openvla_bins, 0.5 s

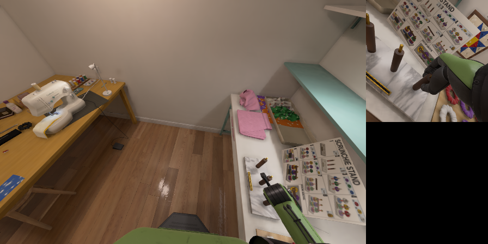R 450 393 608, -2 67 74, 100 3 0, 17, tips 15 30 124, 24 63 125, 6 62 125, -10 43 56. Base. Head 5 48. Camera 1582, 0 -67 -74

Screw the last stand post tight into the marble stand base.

128 128 128 127 177 179 5 128 130 127 127 127 128 128 126 128 128 128 128 128 128 128 128 128
